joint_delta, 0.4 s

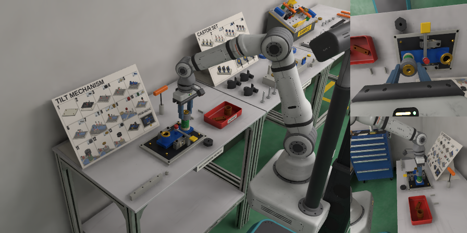R joints -15 16 105 0 59 19, 524 126 117, 0 0 -100, 8 100 0, 43. Torso joints 404. Camera -320 1263 1081, 51 -64 -57, -78 -62 0

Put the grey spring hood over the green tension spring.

R500505506500489500491
